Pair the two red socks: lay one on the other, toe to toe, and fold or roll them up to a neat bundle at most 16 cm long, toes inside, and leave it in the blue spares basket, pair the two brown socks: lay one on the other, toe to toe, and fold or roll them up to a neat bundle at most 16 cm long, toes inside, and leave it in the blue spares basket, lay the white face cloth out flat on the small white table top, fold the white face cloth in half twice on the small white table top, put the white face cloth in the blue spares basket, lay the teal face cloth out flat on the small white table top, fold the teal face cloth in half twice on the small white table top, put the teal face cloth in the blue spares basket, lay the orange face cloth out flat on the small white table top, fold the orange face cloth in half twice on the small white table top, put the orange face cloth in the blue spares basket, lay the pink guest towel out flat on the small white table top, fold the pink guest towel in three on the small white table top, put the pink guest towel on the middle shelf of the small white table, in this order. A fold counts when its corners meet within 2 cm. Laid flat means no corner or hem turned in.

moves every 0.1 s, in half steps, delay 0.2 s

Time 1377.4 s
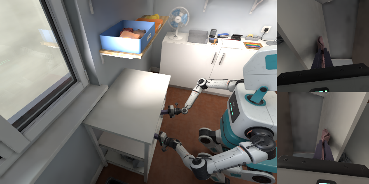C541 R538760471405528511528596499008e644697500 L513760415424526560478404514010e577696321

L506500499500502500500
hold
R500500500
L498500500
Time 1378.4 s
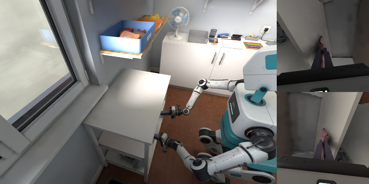C541 R541762469405529512529596499008e645698500 L515762414425527561477404515010e577696319

R506518499 L506514499
R504514498498500498500 L504512498
R504510498 L500508498
hold
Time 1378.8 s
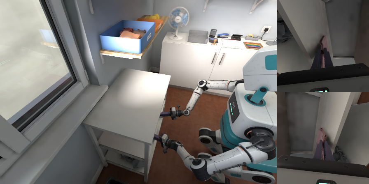C541 R543766469405530512530595499008e645700499 L516765414426528560476404516010e577697320

L500502500498500498500
hold
L500500500500500500500
hold
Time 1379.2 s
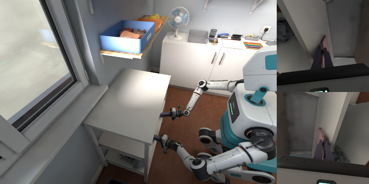C541 R543767469405530512530595498008e646701499 L516766414426529560476404516010e577698321

hold
R500498500 L500498500
R500496500500500500507 L500496500500500500515
R500494500 L500494500500500500505
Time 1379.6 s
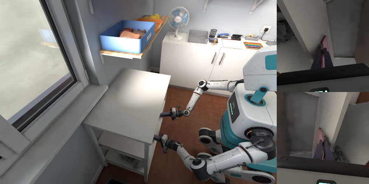C541 R543767469406531512531595498008e646701499 L516766414426529560476404516010e577698321

R498492500500500500514 L500492500500500500512
R498492500 L500492498
R500494500500500500508 L500494498500500500508
R500494500 L500494500
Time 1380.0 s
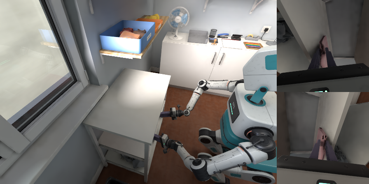C541 R543765469405530512531595498022e646700499 L516765414426529560476404516025e577697320

L500494500
R500496500 L500496500
hold
hold
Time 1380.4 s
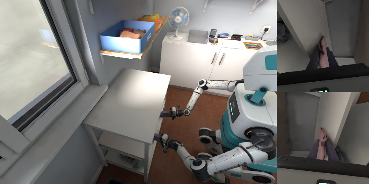C541 R543764469405530512531595498030e646700500 L516764413426529560476404516030e577696319

hold
R506500501e498494502 L506500497
R512500499 L515500494
R516500498 L523502488
R521500496 L526502487
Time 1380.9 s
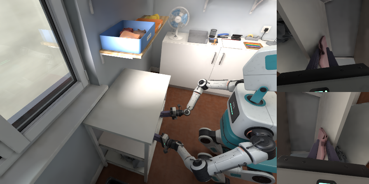C541 R544764469405530512530595498030e645699500 L517763413426529560476404516030e577696319

R527500495 L530500483
R531500495 L532500479e504496480
R533500495 L537500478e504496480
R535500496 L537496478e507498477
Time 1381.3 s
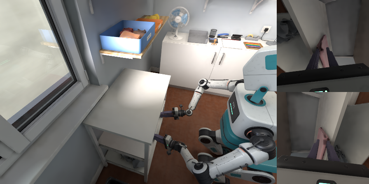C541 R549764468406531512531595498030e648699501 L523764409426529560476404516030e578696315

R534500498 L539498474e509500475
R532500499 L537498478e509500477
R526500497 L530500481e506500483
R523500496 L524502486
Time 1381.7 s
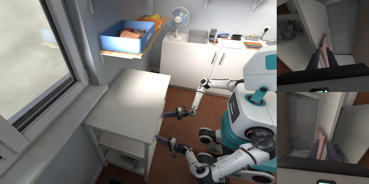C541 R557764467406531512531595498030e651699504 L531763404426529560476404516030e579696310

R512500497 L515500494
hold
hold
R500500500
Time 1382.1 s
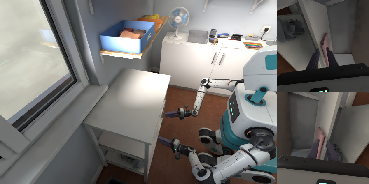C541 R561764466405530512531595498030e654700505 L536763402426529560476404516030e580696307

R500496500500500500503 L500498500500500500503
R502482500 L500486500
R504464500500500498508 L500468498498500498508
R504448498500500496500e502466520 L502448498
R504436498498500496505e502458522 L504434498498500498505
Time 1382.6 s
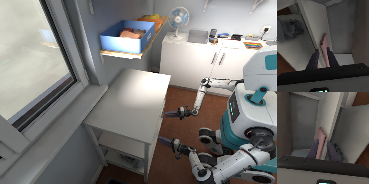C541 R561761466406531512531595498038e654699506 L536761402426529560476404516038e580695307

R504430500498500496500 L506432497496500496500
R504430500500500496505 L506432497496500496505
R504430502500500496500 L504430496498500496500e496454477
R506434505498500496500 L502432496498500498500e496454481
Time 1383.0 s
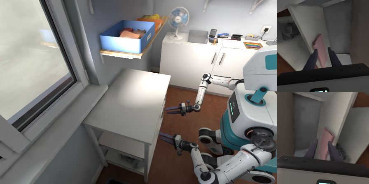C541 R562747466407534511534594498048e655691510 L537747401427533559473406519048e579687301

R504444502 L502446496498500498500
R504462500500500498500 L502462498
R502482500 L502478500
R500494500500500500505 L500494500500500500505
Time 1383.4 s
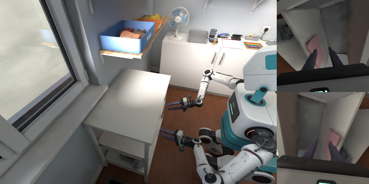C541 R563734466408537511537593497048e658683515 L538734400427535559471407520048e579678297

hold
hold
R500500500
R500500500500500500497 L500500500500500500504
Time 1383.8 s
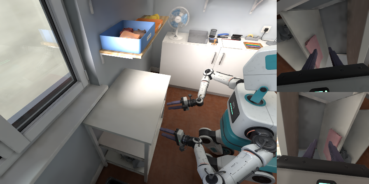C541 R563732466408537511537593497053e658681515 L538732400428535559471407520049e579676296

hold
hold
L491512507498498498483
L483526512495494493462
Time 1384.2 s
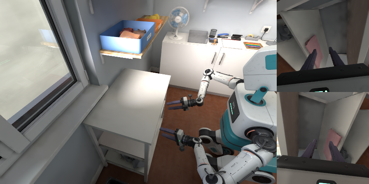C541 R563732466408537511537593497050e658681515 L538732400428536559471407520053e579676296

L476538518493490489500
L474546519491490489485
L472552521491490487500e481508550
L470554519493490487500e483508550
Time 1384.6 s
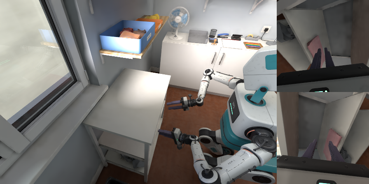C541 R563732466408537511537593497050e658681515 L533740404427543553463410523000e575679304

L470552517493492489500
L472554513493492489500
L474554513493492487500
L479552512495492489500
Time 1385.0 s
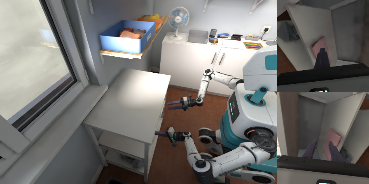C541 R563732466408537511537593497050e658681515 L527750407427551546455414524000e573680312

L483542508497494492500
L487532507497498494500
L492514503
hold
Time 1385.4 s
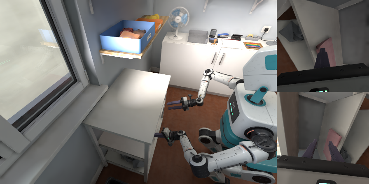C541 R563732466408537511537593497050e658681515 L522762410429558540448419525000e572685321

hold
hold
L504504500
L506510501
L506512501e499502508
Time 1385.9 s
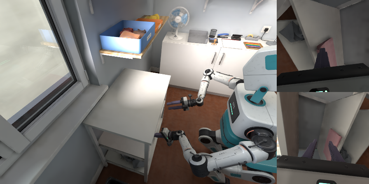C541 R563732466408537511537593497050e658681515 L522762410429558540447419525000e572685321

L504512498
L502510500
L502510500
hold
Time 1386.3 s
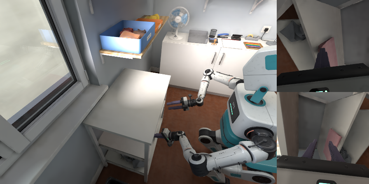C541 R563732466408537511537593497050e658681515 L523764410429558540448419525000e572686322

L500500500500498500500
hold
hold
hold
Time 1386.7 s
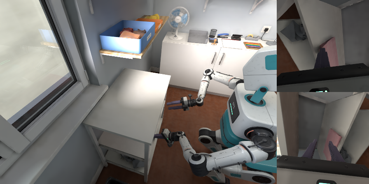C541 R563732466408537511537593497050e658681515 L523765410429558540447419525000e573687322

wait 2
L498502500
hold
L500502500
L502502500
hold
